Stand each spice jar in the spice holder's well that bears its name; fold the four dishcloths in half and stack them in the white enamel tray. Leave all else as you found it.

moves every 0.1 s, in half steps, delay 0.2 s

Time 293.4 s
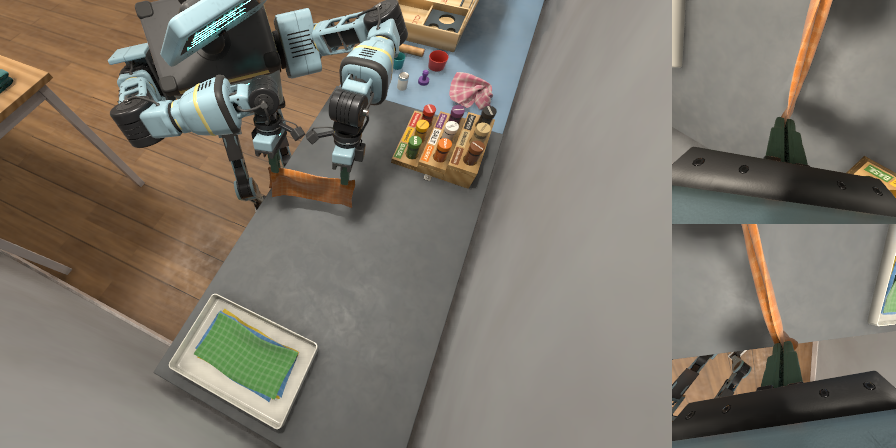C563 R448686386495597475480474406002e375643392 L496687375495597476521525595002e524635462

hold
hold
hold
B504498499
B512495496
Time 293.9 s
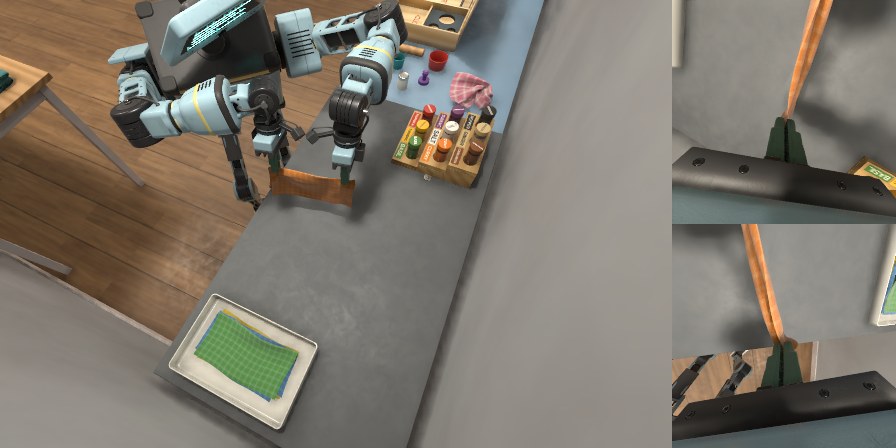C563 R448686386495597475480474406002e375643392 L496687375495597476521525595002e524635462

R499502496 L499502496 B522492493
B532488489
L499504493501500502500 B540485487
B547482485
B552480483
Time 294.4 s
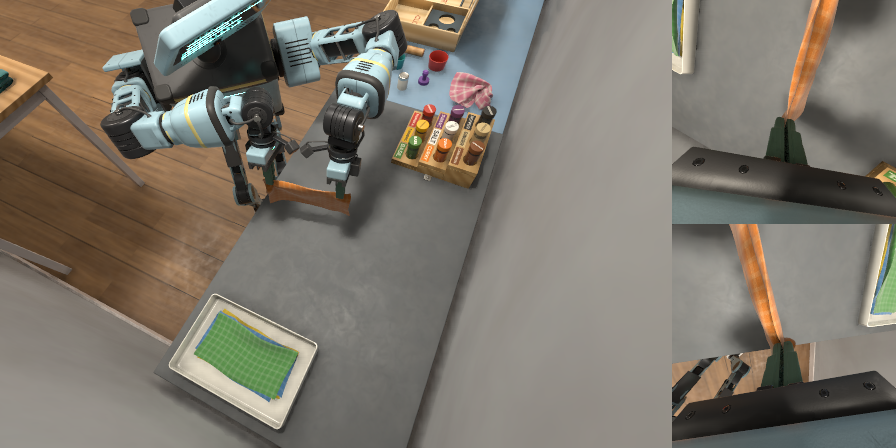C563 R444686370494597475477474406002e371643378 L491687358493597476524525594002e522635444

B557478481
L500502497 B560476480
B564475479
B564475478
B563475479
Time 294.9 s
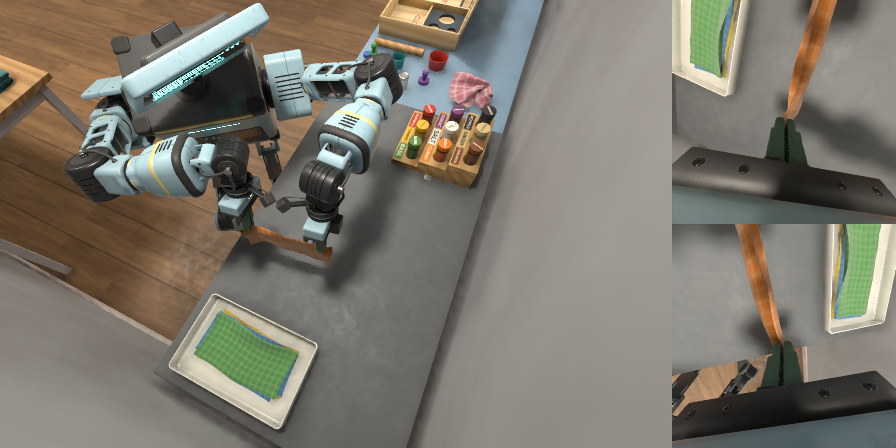C563 R432686334492597475470474408002e359643347 L478687318491597476530525592002e515635401

B561476480
B557478481
B552480482
B546482485
B539485487
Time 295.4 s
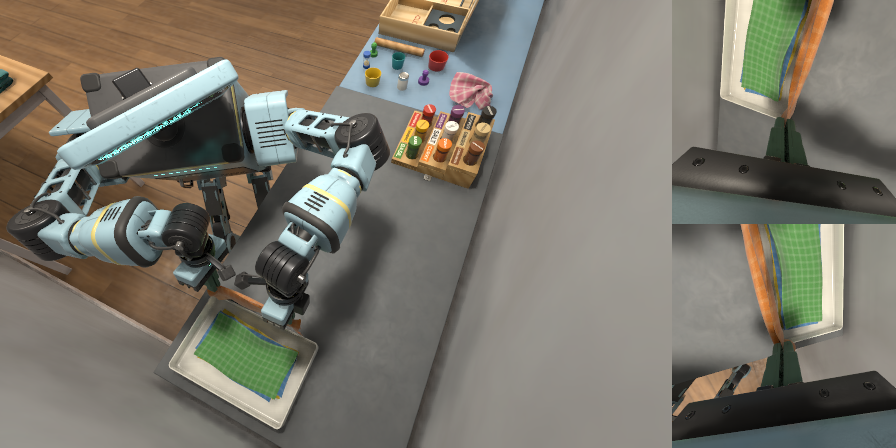C563 R416686296491597476463475410002e345643315 L461687277490597477537525589002e504635358

B531489490
B522492493
R502498504499500502500 B512495496
hold
hold
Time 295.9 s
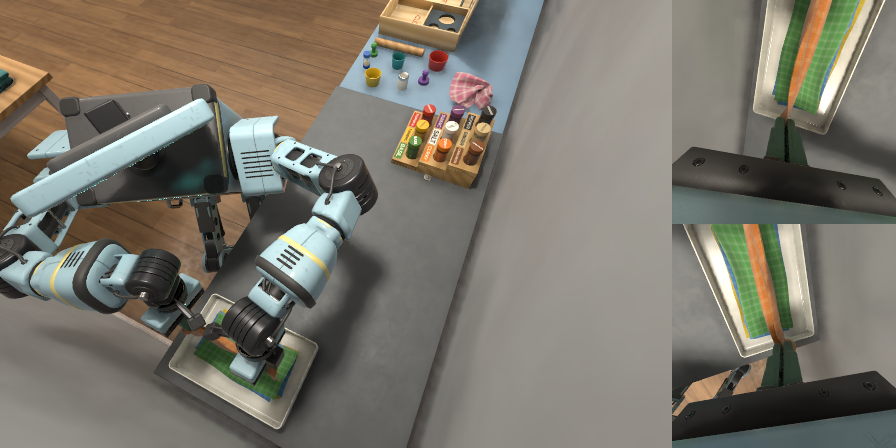C563 R408687279490597477461474412002e338643301 L453687259489597478540525588002e498635338

hold
hold
hold
hold
hold
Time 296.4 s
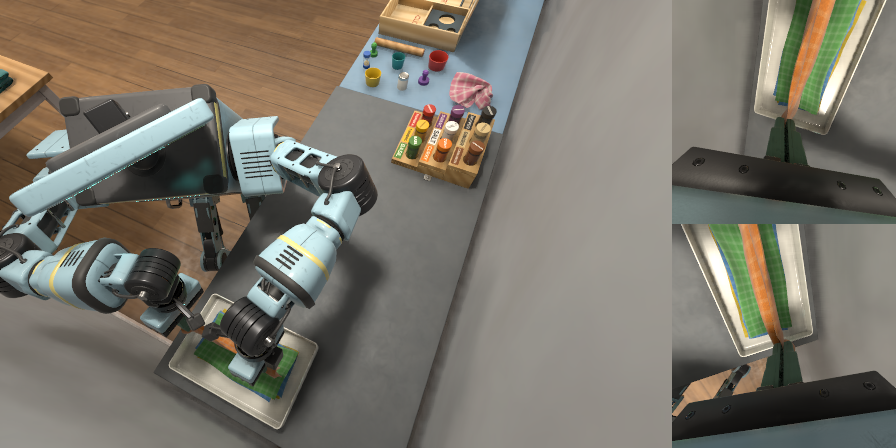C563 R408686280489597476461474412002e338643301 L453687260489597478540525588002e499635338

hold
hold
hold
hold
hold
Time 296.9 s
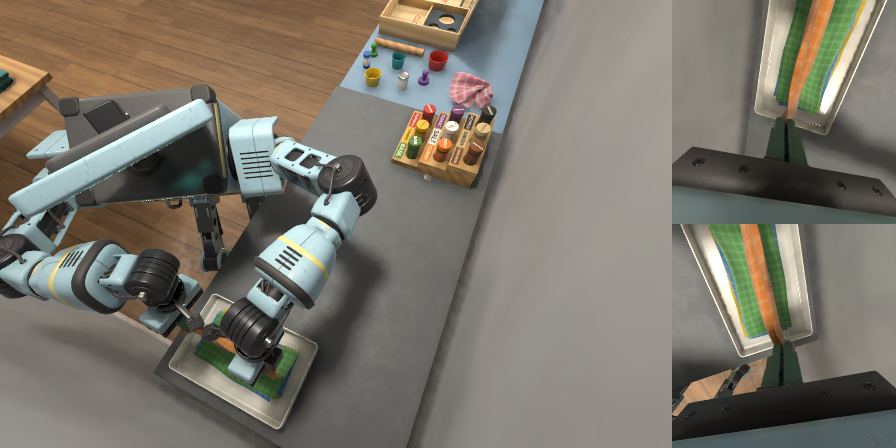C563 R408686280489597476461474412002e338643301 L453687259489597478540525588002e499635338

hold
hold
hold
hold
hold
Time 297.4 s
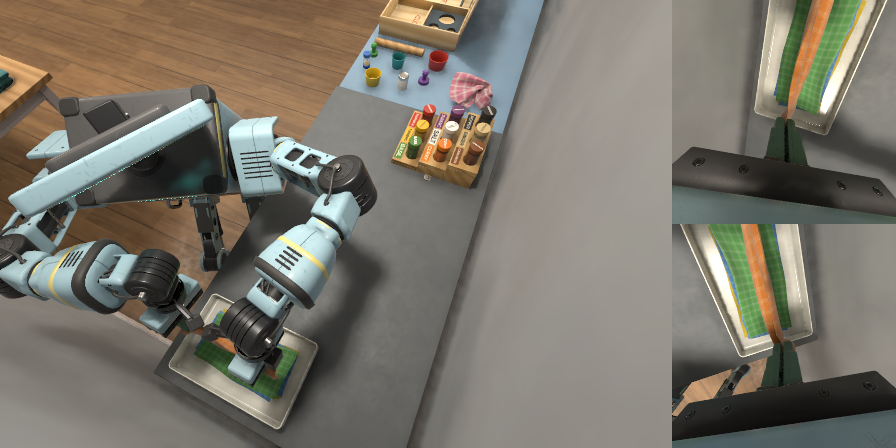C563 R408686280489597476461474412002e338643301 L453687259489597478540525588002e498635338

hold
hold
hold
hold
hold
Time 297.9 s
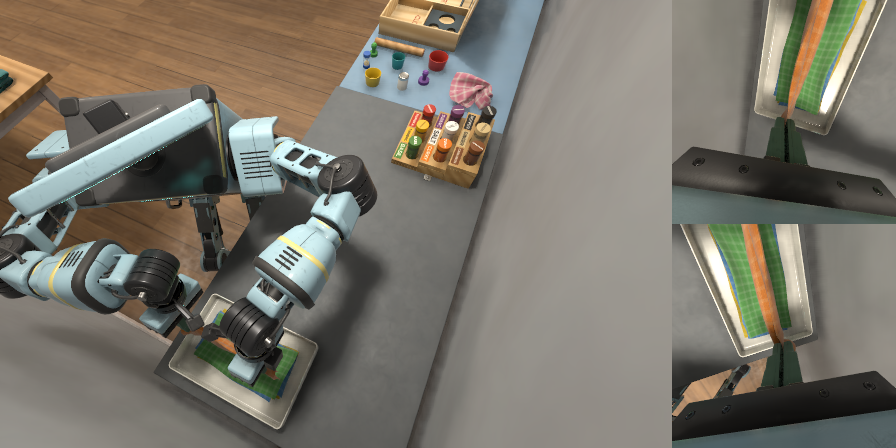C563 R408686280489597476461474412002e338643301 L453687259489597478540525588002e498635338

hold
hold
hold
hold
R498502493499500502500 L498502493499500502500
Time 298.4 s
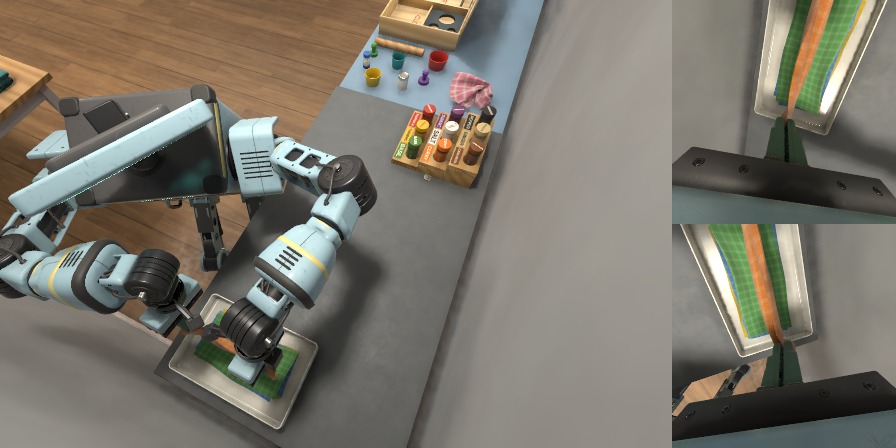C563 R408686280489597476461474412002e338643301 L453687259489597478540525588002e498635338

R494504485497500500500 L494504485497500500500
R490506477496500502500 L490506477494500501500
R486508472493502502500 L488506473493500502500
R487508468493502502500 L487506470492500504500
R487508468493500502500 L486506469492500504500
R487508468492500504500 L486508469493500502500
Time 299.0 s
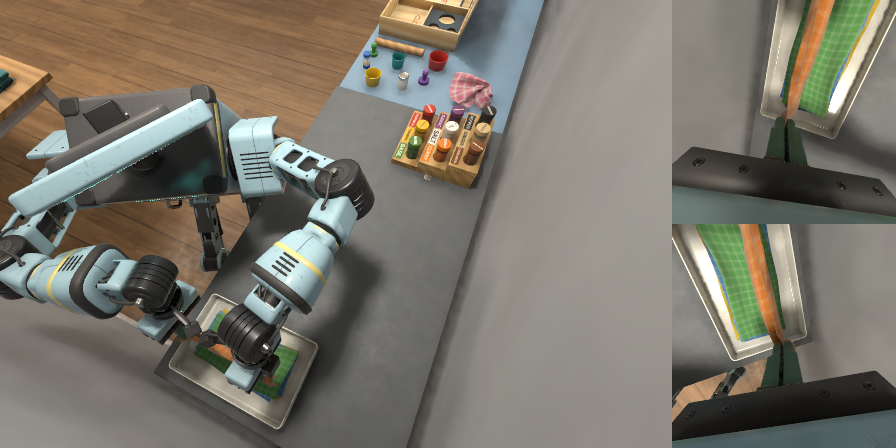C563 R406688275488595473460470413002e336644300 L451688254487596474540529587002e496636335

R486508469 L486508469493500502500
R486508469493500502500 L487508470493500502500
R487510470492500504500 L489510472493500502500
R491518478492500504500 L490516477493500502500
R495524486 L494524485493500502500
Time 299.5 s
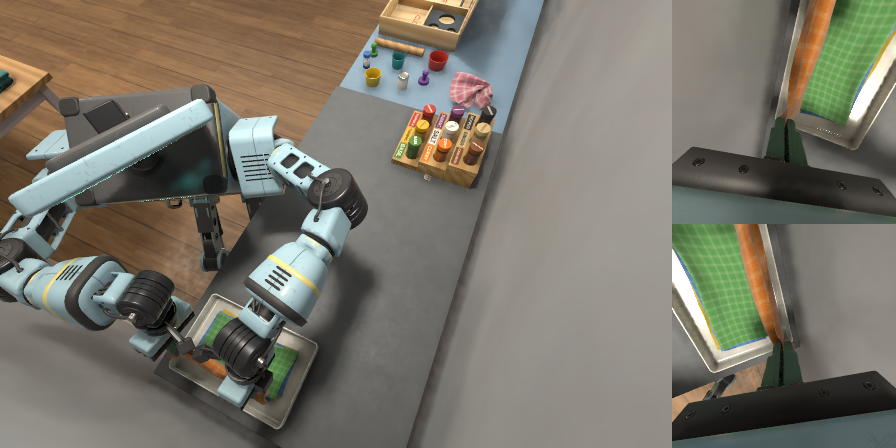C563 R402690266485593467462464415002e335645300 L447690246485594468539535585002e493638331

R496528492496500502500 L498530493493500502500
R498532499496500502500e502508497 L500532500495500504500
R504530508496500502500e503504500 L503530510496500502500
R508526516496500502500 L506528515
R510524520496500502500 L510524520496500502500
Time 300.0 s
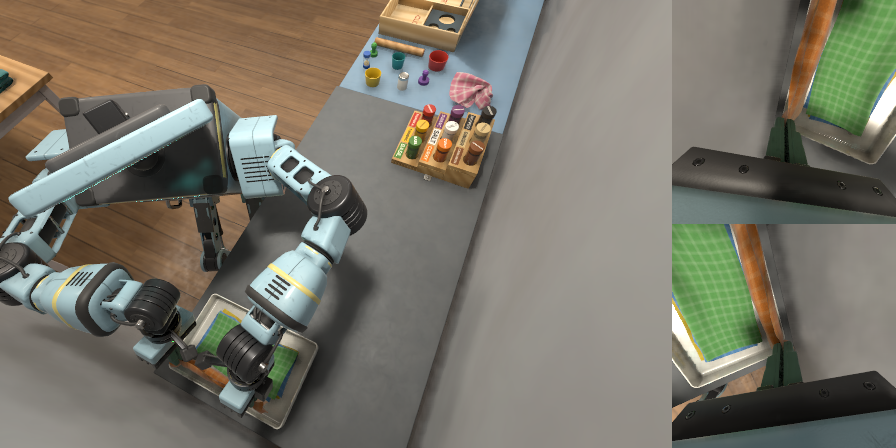C563 R401697263483591463462459417002e335648299 L446697244483591463538541583002e495641331

R510522523 L510522523
R512520527497500500500 L512520527
R512520527 L512518527499500502500
R512520527499500502500 L512518527
R512520527498500503500 L512520527497500500500
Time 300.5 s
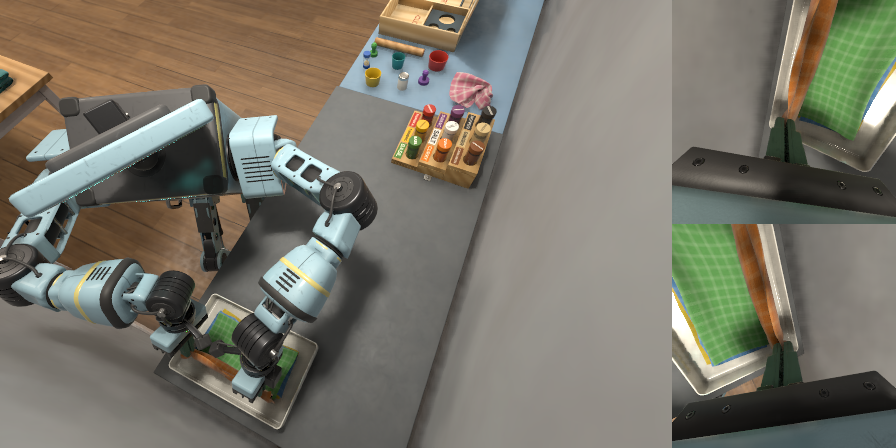C563 R404703270482590460463456418002e337650299 L448704250482590461538543582002e501643336

R512520527496500502500 L512520527496500502500
R511522526 L512520527
R512522524497500500500 L512522524499500502500
R510522523 L510524523497500500500
R510524523499500502500 L510524523497500500500
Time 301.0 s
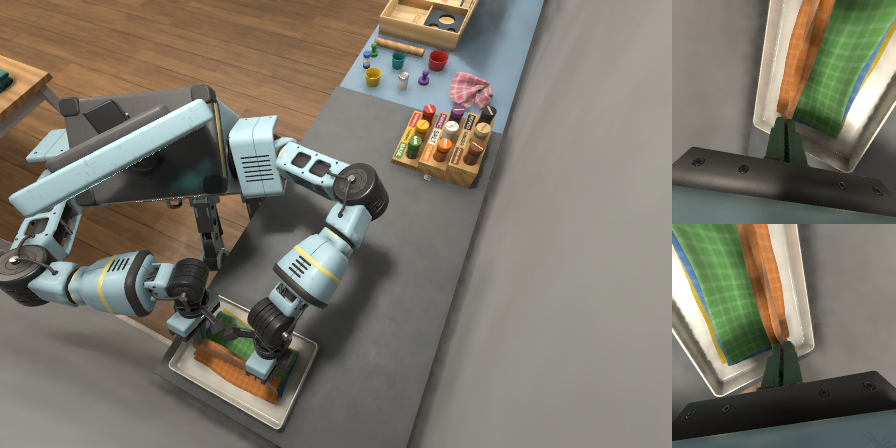C563 R407708276481589458463454419002e340652299 L451708256481589459537545581002e506645341

R510524523499500502500e516502505 L510522523
R510522523497500500500e516502505 L510522523499500502500
R509520524497500500500 L510524523
R509524524499500502500 L510526523497500500500
R511526521499500502500 L510524523497500500500
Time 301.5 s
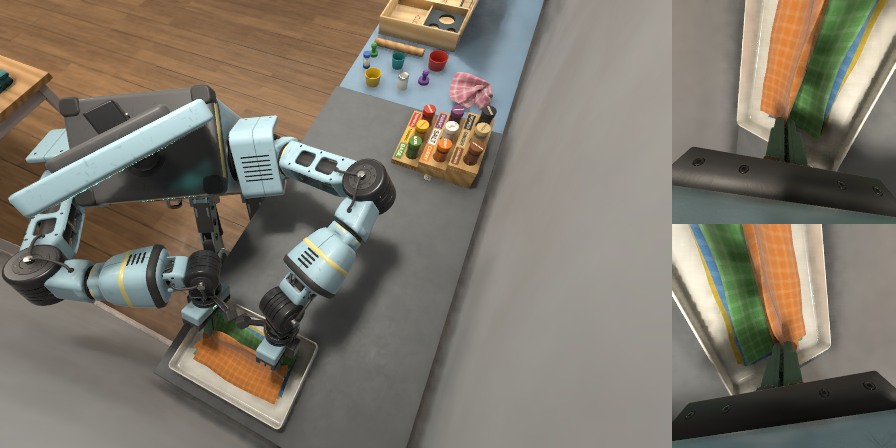C563 R410715283480588456464452420002e345654300 L454715263480588457536548580002e511649347

R511526521497500500500 L509524522
R509524522497500500500e514522501 L509526522499500502500
R507518518e511526498 L507520518
R504512511499500502500e506524499 L507512510499500502500
Re506518499 L504506505
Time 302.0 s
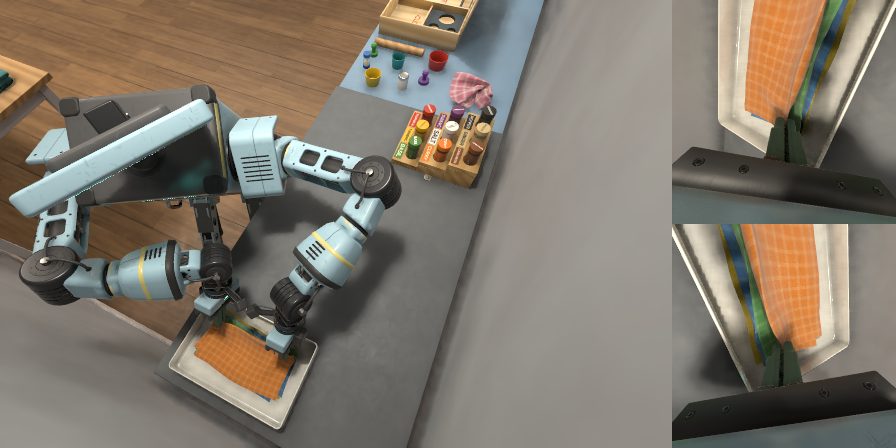C563 R412721288480587455464450421002e349658301 L457721269480587455536549579002e514651351

R502502501
hold
hold
R500498500500500500514 L500498500498500499507
R500498500500500500512 L500498500498500499512
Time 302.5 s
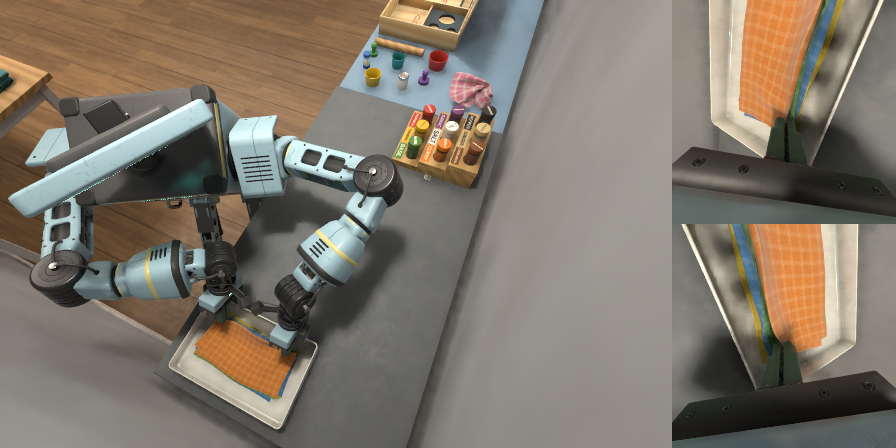C563 R413723290479587454465450421002e350662300 L458723270479587455536550579002e516653352

R500496500 L500496500
R500496500 L500496500
R500494500 L502494501
R500492503 L500492503
R502488504 L501488506
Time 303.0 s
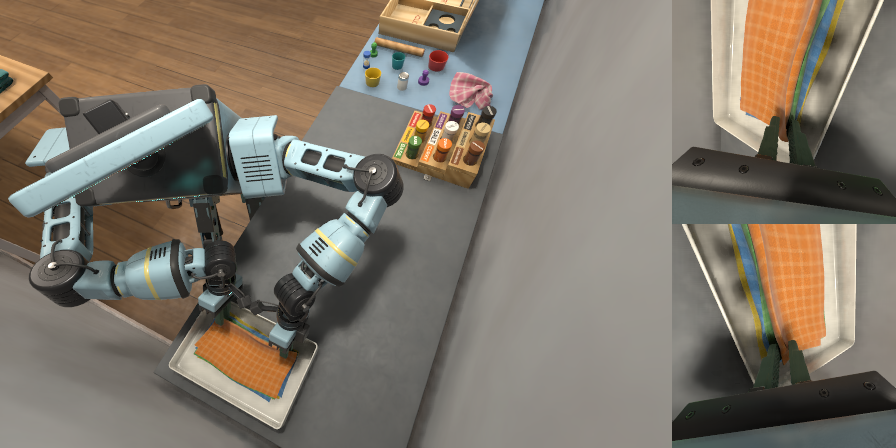C563 R413722290479587454465450421014e350661300 L458722270480587454536550579014e516652352

R502486507e504504501 L502486507
R504480508e501512498 L504480508e508504513
R504474511500500500504e503510500 L504472511502500501504
R504462511e500502500 L503462512
R504452511501500498524e502494501 L504452511501500498522
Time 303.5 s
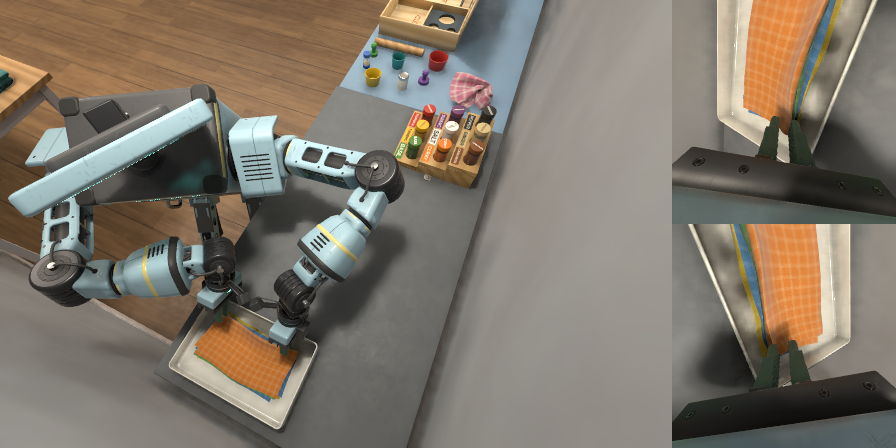C563 R414718292479587455464450421014e350662300 L458718272479587454536550579014e517652356

R502444504507500498500e493472502 L504446505506500495500e502490507
R498442496511500496528e485444504 L500442497511500496528e486470489
R494442491512500494500e480430507 L498444493514500495500
R493440492515500494531e479426511 L497440490515498494530
R494440491515500494500e478434513 L497442490515498494500
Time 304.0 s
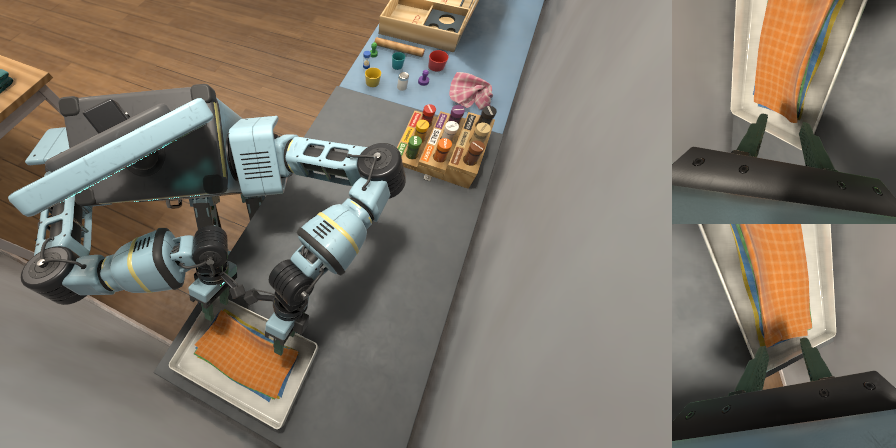C563 R414704293481589459463455418059e348652301 L459704273481589459537545581059e515646356

R496442489513500492527e477450510 L497442488513500492527
R496448492512500494500e485470506 L497448490513500492500
R495452494511500496513e488482503 L497450490512500494513
R496464495510498497500 L498462493508500496500
R498474496507498498500 L498474496507500498500
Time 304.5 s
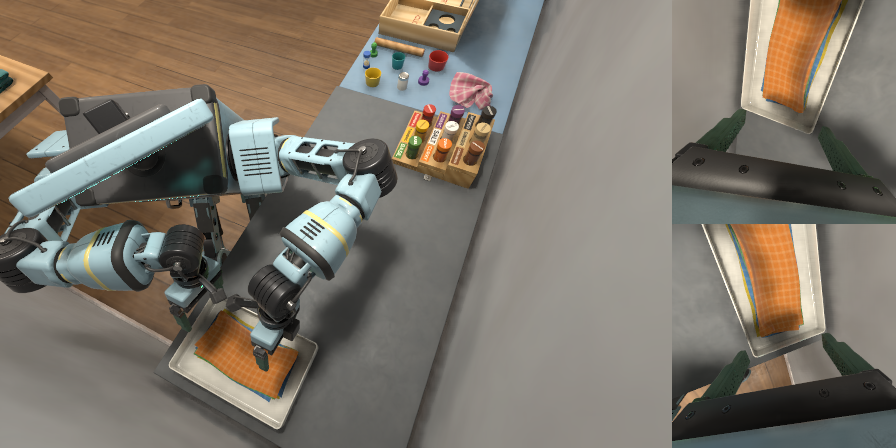C563 R413689290487595471461468414108e343640304 L458689271487595471539531587108e508637350

R498488499504500498500 L498488499
R498496499
L500500500
hold
hold
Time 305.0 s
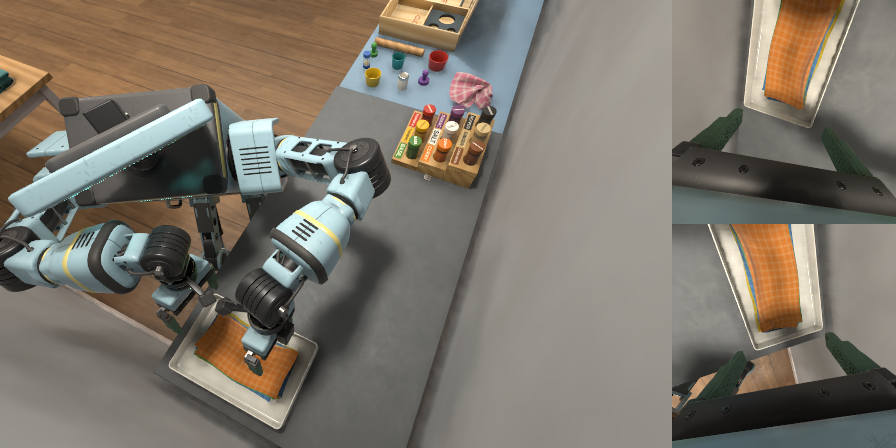C563 R412684290489596475461473412110e342640304 L458684270489596475539527588109e506635348

hold
hold
hold
hold
hold
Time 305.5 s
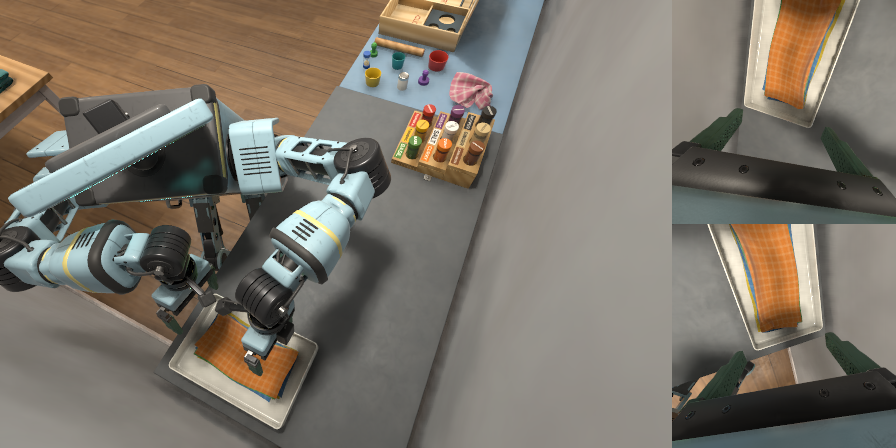C563 R412684290489596475461472412110e342640304 L458684270489596475539527588109e506635348

hold
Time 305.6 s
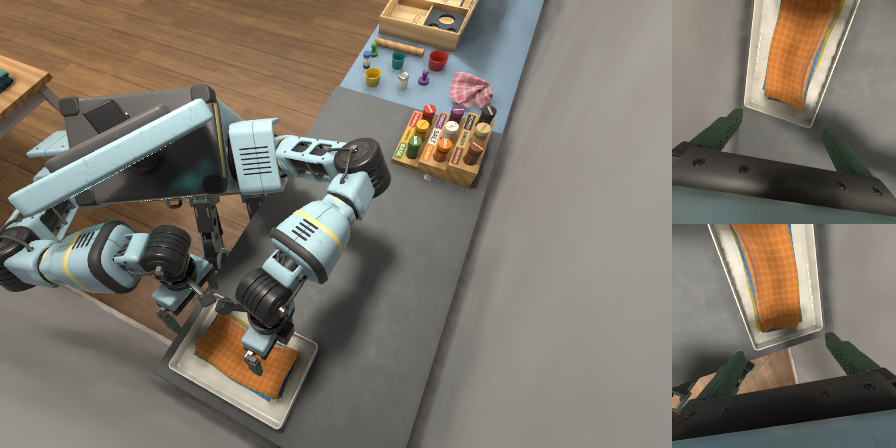C563 R412684290489596475461472412110e342640304 L458684270489596475539527588109e506635348

hold
hold
hold
hold
hold
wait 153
done
